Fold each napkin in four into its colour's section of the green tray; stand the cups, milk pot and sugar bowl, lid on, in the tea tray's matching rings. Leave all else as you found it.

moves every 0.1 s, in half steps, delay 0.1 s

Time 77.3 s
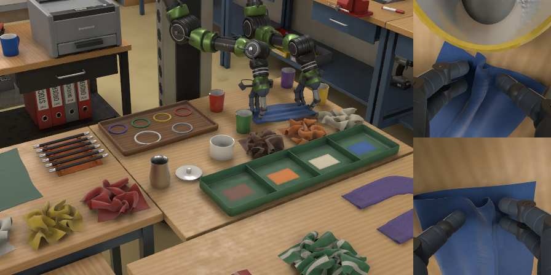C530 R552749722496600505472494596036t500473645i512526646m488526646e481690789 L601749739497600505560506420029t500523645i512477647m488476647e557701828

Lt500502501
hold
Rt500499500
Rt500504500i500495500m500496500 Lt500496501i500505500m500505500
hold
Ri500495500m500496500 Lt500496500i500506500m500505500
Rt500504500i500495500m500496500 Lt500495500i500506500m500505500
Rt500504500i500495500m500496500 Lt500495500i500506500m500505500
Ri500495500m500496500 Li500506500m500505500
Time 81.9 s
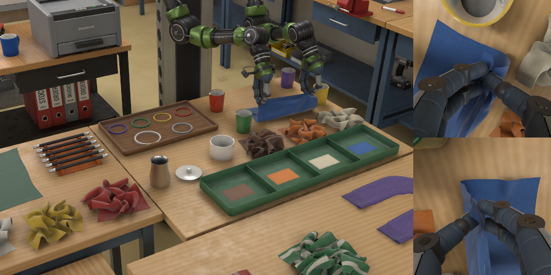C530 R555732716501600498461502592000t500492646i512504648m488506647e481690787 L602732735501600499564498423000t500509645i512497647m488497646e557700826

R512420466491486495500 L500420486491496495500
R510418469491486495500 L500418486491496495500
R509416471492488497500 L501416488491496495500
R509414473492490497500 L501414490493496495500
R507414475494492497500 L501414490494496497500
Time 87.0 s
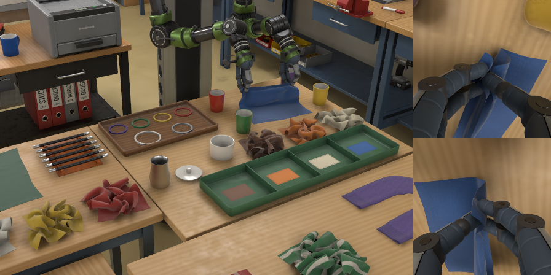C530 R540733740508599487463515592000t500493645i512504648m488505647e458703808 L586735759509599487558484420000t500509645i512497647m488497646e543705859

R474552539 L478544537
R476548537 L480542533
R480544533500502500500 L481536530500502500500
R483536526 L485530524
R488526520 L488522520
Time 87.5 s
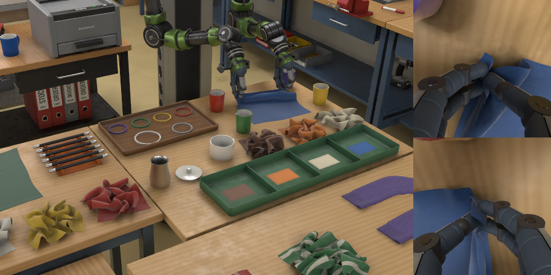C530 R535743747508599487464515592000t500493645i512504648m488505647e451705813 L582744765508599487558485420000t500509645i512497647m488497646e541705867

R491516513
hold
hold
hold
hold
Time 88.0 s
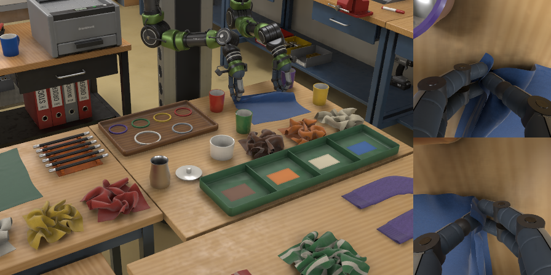C530 R534747749508599487464515592000t500493645i512504648m488505647e449705815 L581747767508599487557485419000t500509645i512497647m488497646e540704870

Rt500516492
Rt500508495i500493495m500495496 Lt500493496i500504496m500503497
Rt500492499i500511499m500510499 Lt500507500i500489500m500488500
Rt500482500i500520499m500519500 Lt500517501i500479500m500481501
Rt500479501i500523499m500522501 Lt500520502i500478501m500477501
Ri500517500m500516501 Lt500514501m500484501
Rt500494500i500508500m500507500 Li500492500m500492500
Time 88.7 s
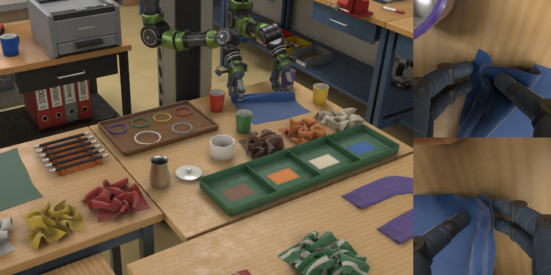C530 R534747749508599487464515592028t500476645i512521646m488522646e449705815 L581747768508599487557485419029t500524645i512478647m488479647e540704870

Rt500499500 Lt500501500
hold
hold
L498502500506500503500
L500502500513498507500
L500504500517498510500
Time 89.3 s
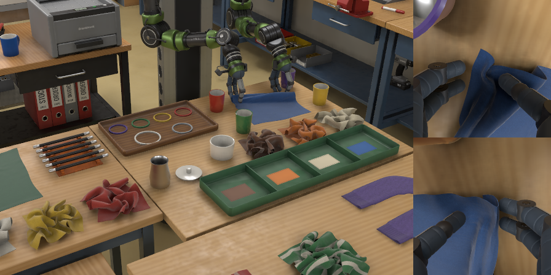C530 R534747749508599487464515592036t500473645i512526647m488526646e449705815 L581747768507599489557487419036t500527645i512474647m488474647e540704870

L500504500520498512500
L500504500520498512500
L500502500520498512500
hold
L498498500509500505500
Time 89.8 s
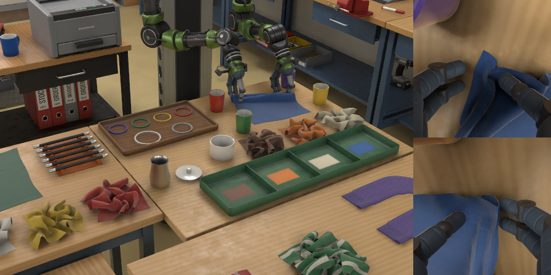C530 R534747749508599487464515592036t500473645i512526647m488526646e449705815 L581748768499600502559502419036t500527645i512474647m488474647e542705862

hold
hold
L498500502
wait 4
L498502502
hold
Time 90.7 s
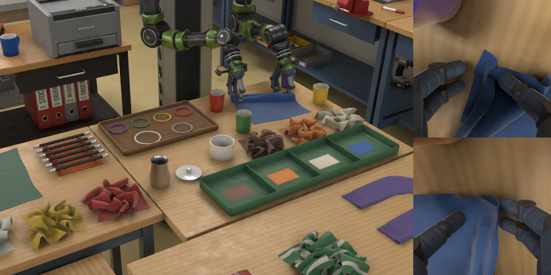C530 R534747749508599487464515592036t500473645i512526647m488526646e448705815 L581748768498600505559505419036t500527645i512474647m488474647e543705860

L498504502
L498504502
L498506502
hold
hold
hold
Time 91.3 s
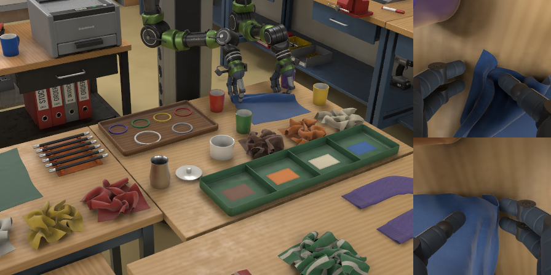C530 R534747750508599487464515592036t500473645i512526647m488526646e448705815 L581749768498600504559504419036t500527645i512474647m488474647e543705860

L496504504
L495504509
L491504513t500501501
L488504521
L485502526
L483504530
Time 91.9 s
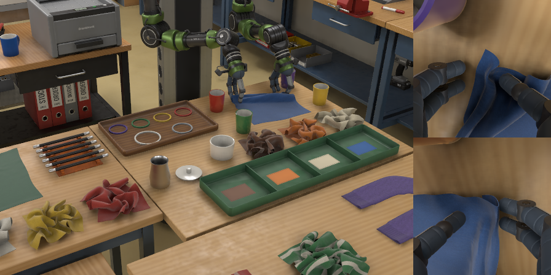C530 R534747749508599487464515592036t500473645i512526647m488526646e449705815 L580749769498600504559504419037t500528646i512474647m488474647e542705862

L483504530
L483502530t500499500
L485502528
L487502524
L492502517
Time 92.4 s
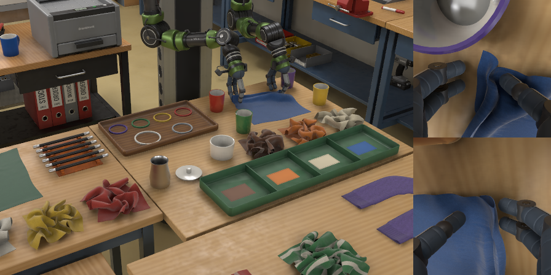C530 R534747749508599487464515592036t500473645i512526647m488526646e449705815 L577749774498600504559504419037t500528646i512474647m488474647e541705867

Lt500498500
hold
hold
Lt500499499
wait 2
R500490500502498502500 L498490502500498500500
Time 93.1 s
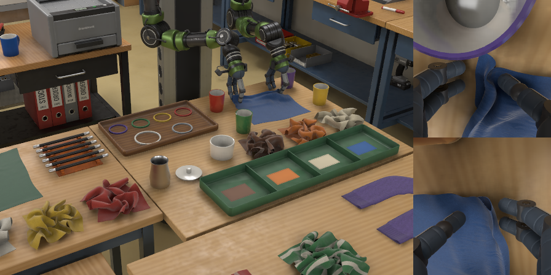C530 R534747749508599487464515592036t500473645i512526647m488526646e449705815 L576749776498600504559505419035t500526645i512474647m488474647e540704869

R500480500504496504500 L498478502498496498500
R502466496509494505500 L500460498494496499500t500501501
R503458494511492509500 L502450496494494497500
R507456489511492509500 L505448491494494497500
R508460483511492507500 L508454485
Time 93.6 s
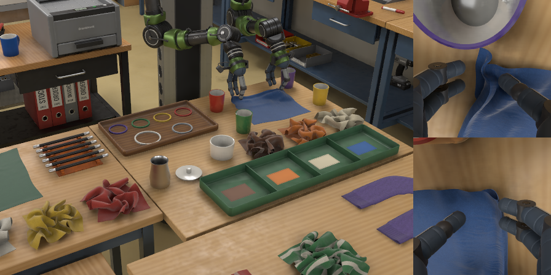C530 R534742749505600492461509592036t500473645i512526647m488526646e451705813 L577743775499600502561502421036t500527646i512474647m488474647e540704869

R509464475509492505500 L513460474498496498500
R508468469507494505500 L520466463500496500500
R511472460507494505500 L528472448500496500500
R513476454506494503500 L531478442500496500500
R511484456506496503500 L530484444
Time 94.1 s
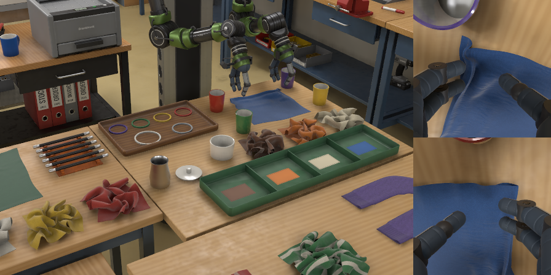C530 R536736743501600498456502590036t500473645i512526647m488526646e458703808 L580736769499600500563501423036t500527646i512474647m488474647e542705862

R508488465504496502500 L525490455
R506494479 L515494472500498500500
hold
L502496496
R498498500
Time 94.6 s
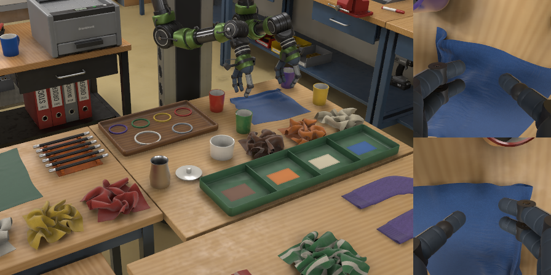C530 R538734737500600501454499589036t500473645i512526647m488526646e463701803 L584735761499600501564501424036t500527646i512474647m488474647e546705852

R498498500
hold
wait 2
R496498504 L496498504 B501500501
R495498507 L495498507 B503500501
R493500509500502500500 L493500507 B504499502
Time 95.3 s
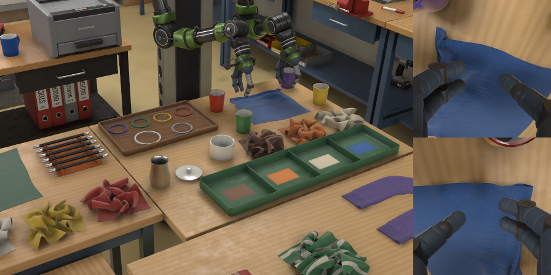C530 R538734737500600500454500589036t500473645i512526647m488526646e463701802 L585734761499600500565501424036t500527646i512474647m488474647e546705852

R493500509 L493500507500502500500 B505499502
R489500511 L491500509 B506499503
R488498516 L489498513 B507499504
R486498518500502500500 L490498515 B507499504
R484500522 L488498516500502500500 B508499504
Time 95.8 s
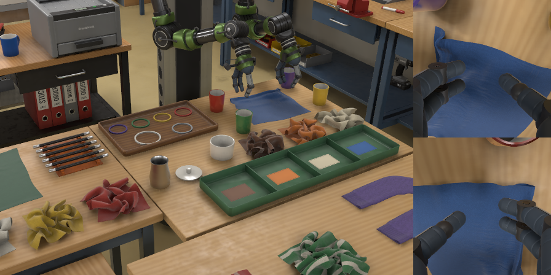C530 R538734737500600500454500589036t500473645i512526647m488526646e463702801 L585735761499600500565501424036t500527646i512474647m488474647e546705851

R484500522500502500500 L486498518 B509499505
R483500524500502500500 L484500520500504500500 B510498506
R483500524500504500500 L484498520 B511498506
R479498527 L482498522500504500500 B512498506
R479498529500504500500 L480498522 B513499506
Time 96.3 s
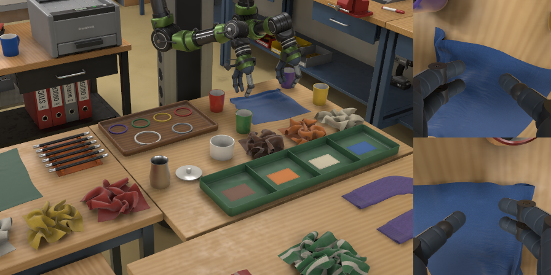C530 R539734737500600500454500589036t500473645i512526647m488526646e461703798 L585734761499600500565501424036t500527646i512474647m488474647e545705851

R477500531 L481500524500504500500 B514498506
R478498533500504500500 L481500526 B514498507
R476500533500504500500 L479500527500504500500 B514498508
R474498535500504500500 L477498529500504500500 B515498508
R474498537500504500500 L475498531500504500500 B516498508
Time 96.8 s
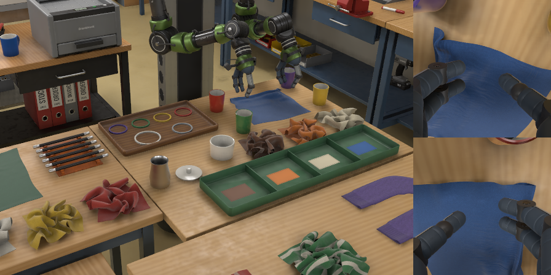C530 R539734737500600500454500589036t500473645i512526647m488526646e459704794 L585735761499600500565501424036t500527646i512474647m488474647e545705851

R472500536500504500500 L475498529500504500500 B516498508
R472500536500504500500 L475500529500504500500 B516498508
R472500539500504502500 L477500531500504500500 B517497509
R472498539500504500500 L476498533500506500500 B517497509
R470500540500506500500 L475498531 B517498509
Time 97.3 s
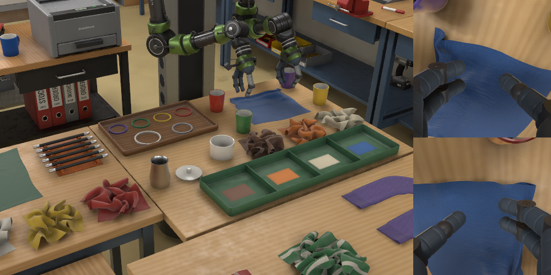C530 R539734737500600500454500589036t500473645i512526647m488526646e457705788 L585735761499600500565501424036t500527646i512474647m488474647e544704851

R470498540 L473498531500506500500 B517498509
R471500542500506502500 L476498533 B517498509
R472498539 L476500533500504500500 B517497509
R470500540502504500500 L476500533500504500500 B517497509
R470498538502504500500 L474500533500504500500 B517498509
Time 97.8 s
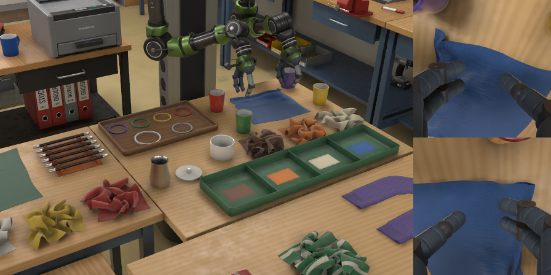C530 R539734737500600500454500589036t500473645i512526647m488526646e454705781 L585735762499600500565501424036t500527646i512474647m488474647e544702852

R470500538500504500500 L473498531500506500500 B517498508
R472498539500504500500 L475498531 B517498508
R472500539500504500500 L475500531500504500500 B517497508
R472500537500506500500 L477498531500504500500 B516498508
R472500536 L477500529500504500500 B515498508
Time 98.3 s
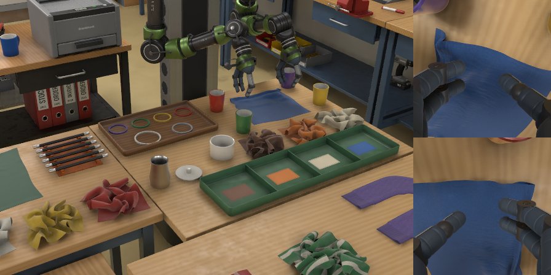C530 R539734737500600500453500589036t500473645i512526647m488526646e452705773 L585735762500600500565500424036t500527646i512474647m488474647e543700853

R474498535500504500500 L477498529500504500500 B515498508
R476498535500504500500 L479498529500504500500 B515498508
R478500533 L479500527500504500500 B514498507
R477500531500504500500 L481500524500504500500 B513498507
R477500529 L481500524500504500500 B512498506
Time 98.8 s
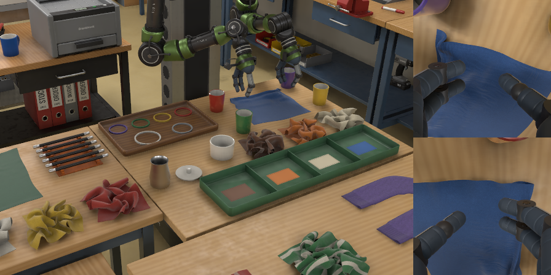C530 R539734738500600500453500589036t500473645i512526647m488526646e450705765 L585735762500600500565500424036t500527646i512474647m488474647e543697854

R479498527500504500500 L482498522 B511498506
R481500526 L482500522500504500500 B511498506
R483500524 L484498520 B510499505
R484500522502502500500 L486500518 B509499504
R486500520 L488500516500502500500 B508499504
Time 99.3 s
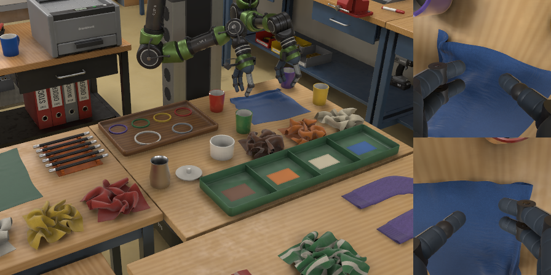C530 R539734738500600500454500589036t500473645i512526647m488526646e448704757 L585734762500600500565500424036t500527646i512474647m488474647e543694855

R486498518500502500500 L488500516 B508499504
R488500516500502500500 L489500513500502500500 B507499504
R489500513 L491500511 B505499503
R491500511500502500500 L493498509 B504499502
R493498509 L493498507 B503500501
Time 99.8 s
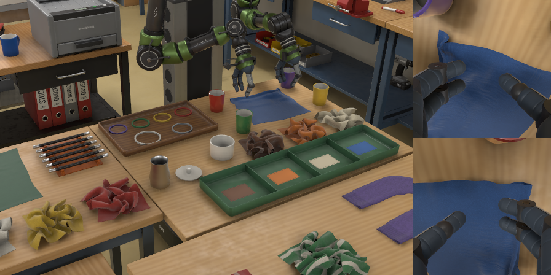C530 R538734738500600500453500588036t500473645i512526647m488526646e448704752 L585735763500600500565500424036t500527646i512474647m488474647e544692856

R495498507 L495498507 B502500501
R496500504 L496500504500502500500
hold
hold
hold
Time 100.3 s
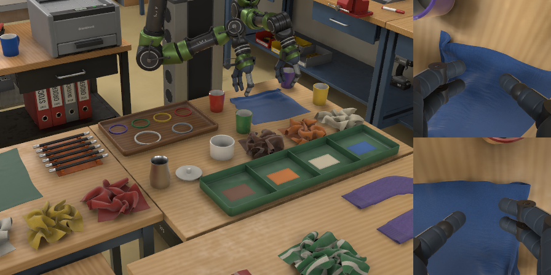C530 R538734739500600500454500589036t500473645i512526647m488526646e448703751 L584734763500600500565500424036t500527646i512474647m488474647e544691857

hold
R499506494 L503506494500504500500t500499500
R501516488500502500500t500504499i500497499m500497499 L506514485500508500500i500501500m500501500
R500532482t500499500i500499500m500501500 L511528477500516500500
R499544478500504500500t500504499i500496499m500497499 L513542472500520498500
R500554480500504500500t500507498i500494499m500494499 L511552477500518498500i500501500
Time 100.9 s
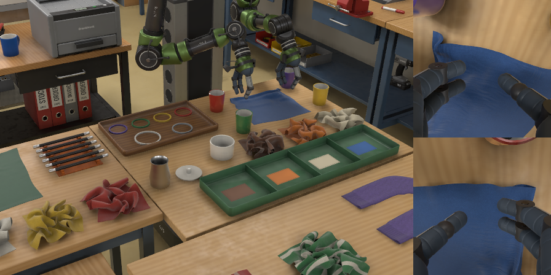C530 R538737737500600500454500589033t500474645i512525646m488525646e447703751 L586737761500600500561501421035t500526646i512474647m488475646e544692855

R500558484t500510497i500493498m500492498 L508556483500514500500
R501552490t500497501i500502501m500501501 L503550492
R500540496 L502542498
R500526498 L500526500
Rt500497501m500503501
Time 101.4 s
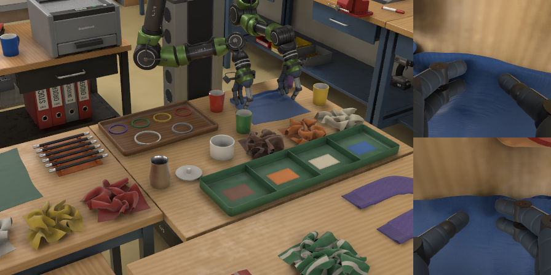C530 R538746734500600500456499590028t500477644i512522646m488522646e445703752 L587746758500600501554501416034t500526646i512475647m488475646e543693851

hold
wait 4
L500500500
L502500500
hold
hold
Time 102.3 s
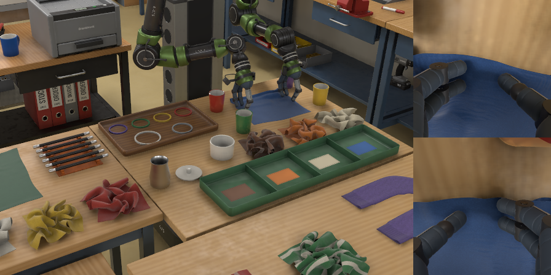C530 R538748734500600500456500590033t500474645i512524647m488525647e445703752 L587748758500600501554501416034t500526646i512475647m488475646e542693852

R502500500
hold
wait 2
L500502500
R498502500 L500504500
R498504500 L500506500
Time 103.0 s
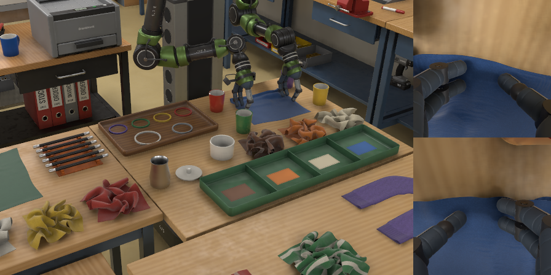C530 R539748734500600500456500590033t500474645i512524647m488525647e445703752 L587748758500600501554501416034t500526646i512475647m488475646e542693851

R498506500 L498508500
R500508500 L498508500
R500508500 L498510500
R500508500 L498510500500500500500
R500508500 L498508500
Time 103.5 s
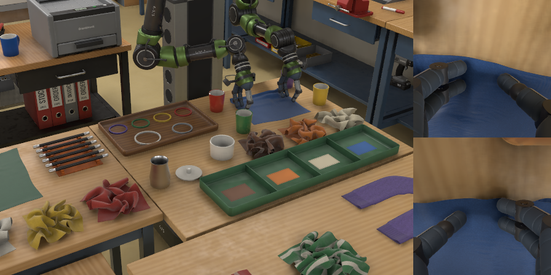C530 R538749734500600500456500590033t500474645i512524647m488525647e445703752 L587749758500600500554500416034t500526645i512475646m488475646e542693851

Ri500501500
R500508500
hold
Lt500501500
hold
Rt500500501i500501501
hold
Rt500504500i500496500m500495500 L500506502t500496500i500504500m500504500
R500506500t500505500
Rt500505500i500495500 Lm500504500
Rt500505500i500496500m500495500 Lt500496500i500504500m500504500
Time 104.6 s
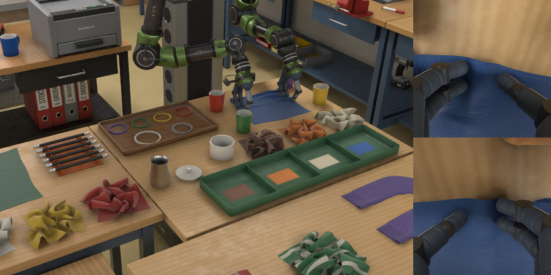C530 R539749734500600500456500590029t500476645i512523646m488522646e445703752 L587749758500600500554500416029t500524645i512477646m488477646e542693851

Rt500505500i500496500m500495500 Lt500496501i500504501m500504501
R498504502i500496500 L498506502
Rt500504500i500496500m500495500 Lt500496500i500504500m500504500
R498506500t500504500i500496500m500496500 Lt500495500i500505500m500505500
Rt500504500i500496500m500496500 Lt500495500i500505500m500505500
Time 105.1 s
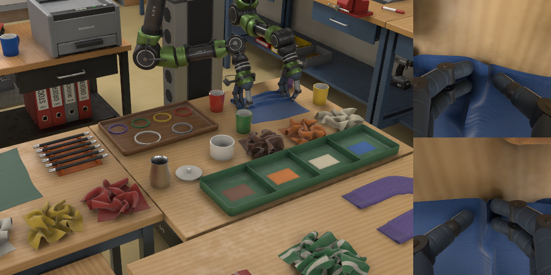C530 R539749734500600500456500590017t500482645i512517646m488516646e445703752 L587749758500600500554500416020t500519646i512482647m488482647e542693851

Rt500504500i500496500m500496500 Lt500496500i500505500m500505500
Rt500504500i500496500m500496500 Lt500496500i500505500m500505500
Ri500496501m500496501 Lt500496500i500505500m500505500
Rt500503501i500496501m500496501 Lt500496500i500505500m500505500
Rt500503501i500496501m500496501 Lt500496500i500504500m500505500
